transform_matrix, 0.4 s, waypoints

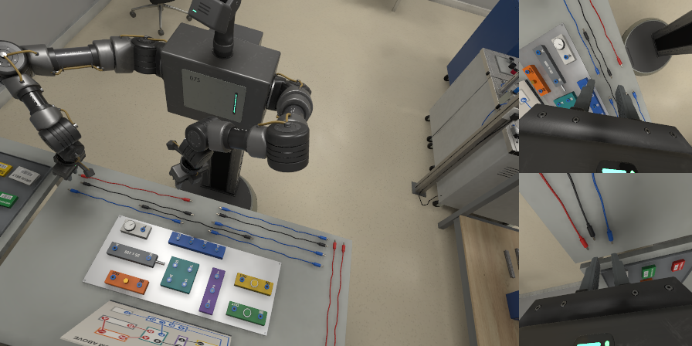R 419 -437 932, 0 -28 -96, 100 -4 1, 22. L 387 -11 1060, -1 -21 -98, -79 60 -12, 39. Base. Camera 885 224 1986, -56 0 -83, -24 96 16
right matrix: 0.042 0.999 0.000 0.419 0.958 -0.040 -0.283 -0.437 -0.282 0.011 -0.959 0.932; gripper: 0.022
left matrix: -0.610 -0.792 -0.011 0.387 -0.773 0.598 -0.212 -0.011 0.174 -0.121 -0.977 1.060; gripper: 0.039
base: 0.000 0.000 0.000

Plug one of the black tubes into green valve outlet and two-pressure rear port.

right matrix: -0.001 1.000 0.002 0.395 0.878 0.002 -0.479 -0.441 -0.479 0.001 -0.878 0.899
left matrix: -0.399 -0.916 0.038 0.417 -0.846 0.352 -0.401 0.016 0.354 -0.192 -0.915 1.004
